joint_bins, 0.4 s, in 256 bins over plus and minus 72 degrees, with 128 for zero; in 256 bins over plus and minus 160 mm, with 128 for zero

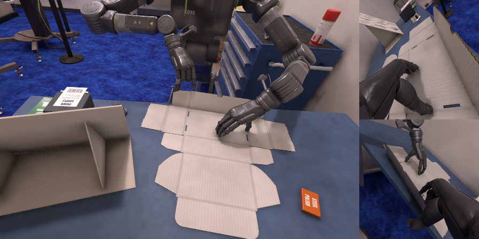R joints 70 35 -87 129 36 -62 62, 353 20 89, 0 18 -98, 76 63 12, 48, tips 16 3 124, 15 89 125, 6 43 74, -10 40 66, -22 39 60. L joints 44 45 -42 85 86 -68 -51, 499 232 15, 3 -2 -100, -33 94 -3, 96, tips 15 10 123, 21 -106 124, 4 -107 126, -13 -107 122, -28 -104 102. Torso joints 301. Base. Camera 1017 109 503, -72 -11 -69, -23 97 8

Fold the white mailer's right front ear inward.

123 153 120 119 161 173 87 130 126 128 128 128 128 128 128 128 128 128 128 128 128 128 128 128 128 128 128 128 128 128 229 128 128 128 128 128 128 127 128 127 128 128 128 128 128 128 128 128 128 128
